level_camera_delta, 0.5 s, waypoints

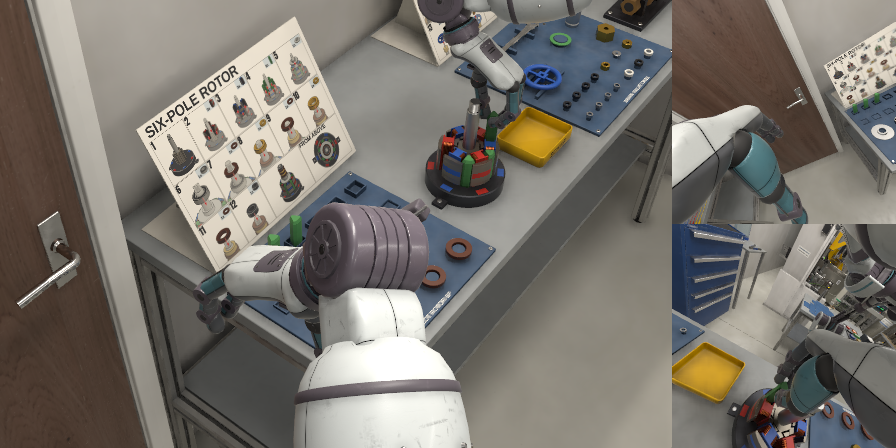R 298 1095 1356, 2 100 1, 76 -1 -65, 6, tips 21 43 153, 34 72 155, 9 68 153. L -61 805 613, 0 100 0, 86 0 -51, 119, tips 21 14 152, 30 -130 154, 6 -130 154. Camera 1242, 0 72 70, 100 0 0

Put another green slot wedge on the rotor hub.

R500525500500500500494t501502500i500498500m500498499 L500500500
